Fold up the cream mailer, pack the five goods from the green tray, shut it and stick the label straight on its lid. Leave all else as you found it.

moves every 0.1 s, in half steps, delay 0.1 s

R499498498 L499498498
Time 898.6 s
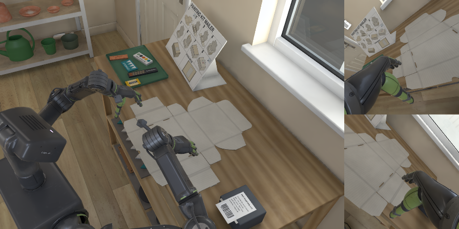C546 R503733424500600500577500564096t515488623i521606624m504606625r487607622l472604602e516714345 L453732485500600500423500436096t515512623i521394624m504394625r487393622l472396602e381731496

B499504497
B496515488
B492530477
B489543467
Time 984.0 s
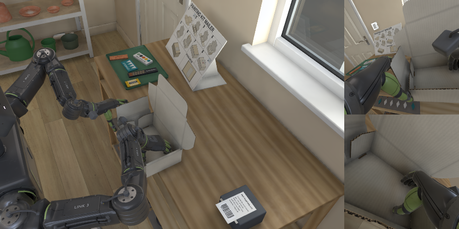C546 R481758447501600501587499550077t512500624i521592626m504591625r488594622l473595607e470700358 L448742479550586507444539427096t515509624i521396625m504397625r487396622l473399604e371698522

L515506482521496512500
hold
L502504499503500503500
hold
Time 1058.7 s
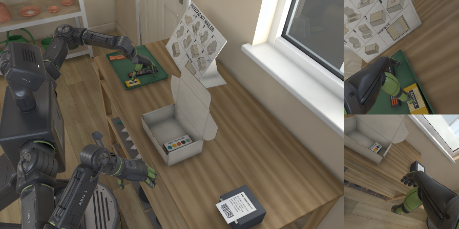C546 R469724392500600500594500533077t515501624i521593626m504593626r488594622l473593608e414711324 L463755569493600497411492454096t515512623i524398626m506394625r490460566l478460559e372706583

L499510498
hold
hold
hold
Lm501501501
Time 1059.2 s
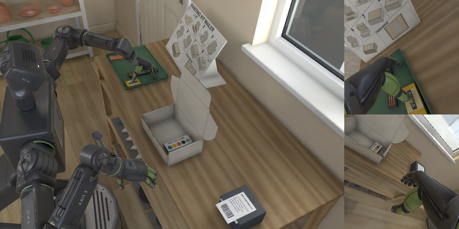C546 R469724392500600500594500533077t515501624i521593626m504593626r488594622l473593608e414711324 L463757569493600497411493454096t515512623i523399626m506393625r490460566l478460559e372706583

hold
hold
L500502500
hold
hold
hold
hold
Lm501501500
hold
hold
hold
hold
Lm500502500
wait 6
L498504501m500502501
L498506501499500498500
hold
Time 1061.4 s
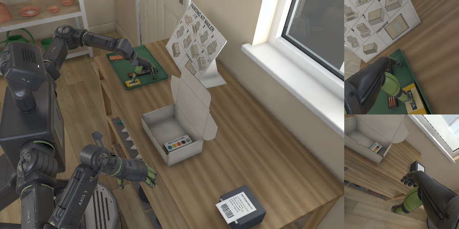C546 R469724392500600500594500533077t515501624i521593626m504593626r488594622l473593608e414711324 L463757569494600497411493454096t515512623i523399626m506394625r490460566l478460559e371707583

L501506502
L501506502
Lt501500500
L498506501
L503506503499500503500t501484502i500509500m500513501
L511506507497500505500t500484502m500512500
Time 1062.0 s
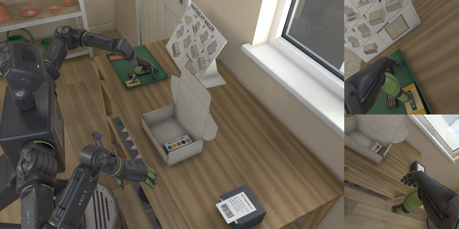C546 R468724392500600500594500533077t515501624i521593626m504593626r488594622l473593608e414711324 L463757569495600497411494454096t515512623i523399626m506394625r490460566l478460559e371707583

L516506509t500489501m500512500
L518506509498500507500t500494500i500500499m500505500
L515504508497500505500t500493500i500502499m500505500
Lt500490501i500503500m500503500
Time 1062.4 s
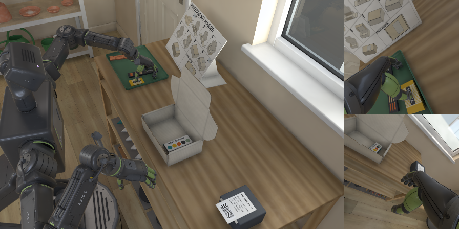C546 R468724392501600500594500533077t515501624i521593626m504593626r488594622l473593608e414711324 L466757570492600496412491454077t515501624i523408626m506408625r490460566l478460559e375706583

Lt501481500i500509500m500508500r500500497l501500498
Lt500498500i501500500m500500501r500500501l501500501
L501498502r500500501
L501486502t500503500i500495500
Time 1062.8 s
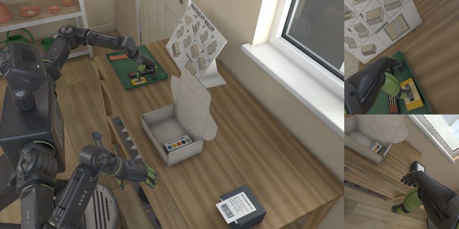C546 R468724392501600500594500533077t515501624i521593626m504593626r488594622l473593608e414711324 L467757570491599495412490455065t515494624i523414626m506414625r490460564l479461558e375706583

L497474499m500497500
L492472494501502497500
L482476489503502495500
L469480483504504492500
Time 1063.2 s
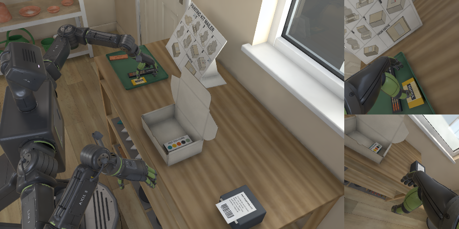C546 R469724392500600500594500533077t515501624i521593626m504593626r488594622l473593608e414711324 L466753570491600495411490455072t515497624i524409626m506410625r490460566l479461560e375705583

L459482478505506490500
L453486478505506490500
L460492482504504492500
L478498491
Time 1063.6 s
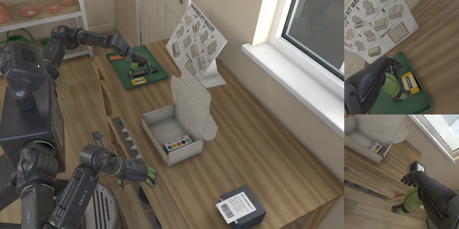C546 R469724392500600500594500533077t515501624i521593626m504593626r488594622l473593608e414711324 L457749565499600500409499458072t515497624i524409626m506409625r490460566l479461560e363708584

L493500498
L500502500500500500500
hold
hold
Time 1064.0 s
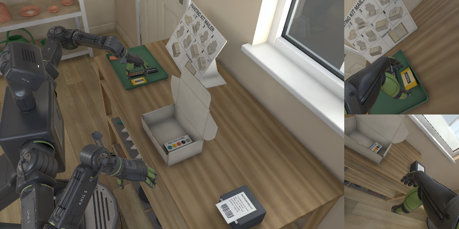C546 R469724392500600500594500533077t515501624i521593626m504593626r488594622l473593608e414711324 L455749565500600500409500459072t515497624i524409626m506409625r490460566l479461560e362708584

L500498500
hold
L502500499t500506500i500494500m500494500
L511508501500502500500
L516516503500504500500
L512528504
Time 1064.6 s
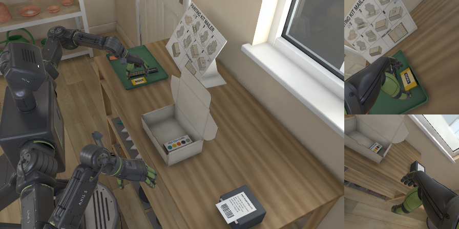C546 R469724392500600500594500533077t515501624i521593626m504593626r488594622l473593608e414711324 L457751565500600500409500459083t515502624i524404626m506404625r490460566l479461560e363708584

L506534504
L499530503
L498522501
hold
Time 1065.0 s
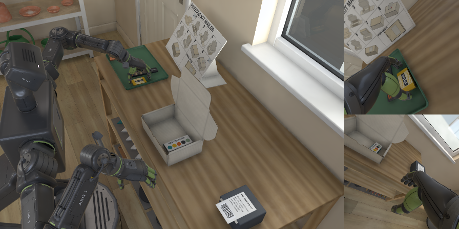C546 R469724392500600500594500533077t515501624i521593626m504593626r488594622l473593608e414711324 L458757565500600500408500460084t515503624i524404626m506404625r490460566l479461560e363710584

L500502500
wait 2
Lt500495500i500504500m500505500
hold
Lt500495500i500504500
